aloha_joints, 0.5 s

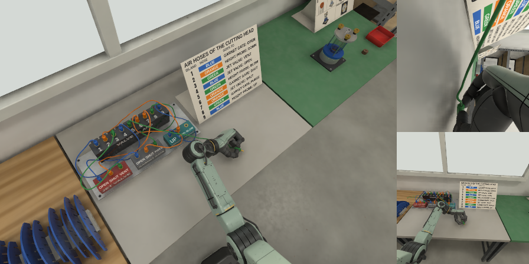R joints 3 28 71 -66 -95 18, 607 -247 18, -58 -58 -57, 67 -74 8, 1, tips 22 41 128, 25 68 131, 8 54 76, -13 52 67. Torso joints 614. Base. Camera 384 187 948, 36 -30 -88, -52 -85 7
[0.050, 0.496, 1.232, -1.158, -1.652, 0.319, 0.01, 0.022, 0.041, 0.128, 0.025, 0.068, 0.131, 0.008, 0.054, 0.076, -0.013, 0.052, 0.067, 0.614, 0.000, 0.000, 0.000]

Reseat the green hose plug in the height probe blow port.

[0.049, 0.497, 1.211, -1.154, -1.644, 0.340, 0.00, 0.024, 0.049, 0.125, 0.026, 0.058, 0.126, 0.008, 0.053, 0.076, -0.013, 0.052, 0.067, 0.614, 0.000, 0.000, 0.000]
